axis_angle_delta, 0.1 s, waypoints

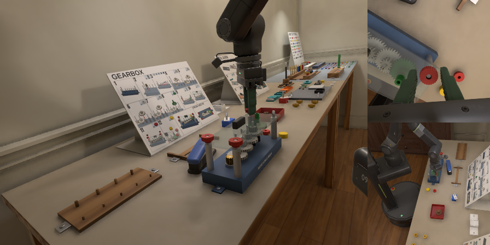R 335 -335 116, 0 -1 -100, 8 -100 1, 36. Base. Camera 437 336 287, 14 -95 -28, -99 -11 -12

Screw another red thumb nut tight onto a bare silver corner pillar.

position: 0.0 -0.1 0.0; rotation: 0.00 0.00 1.00 30.0
base: 0.1 0.1 0.0
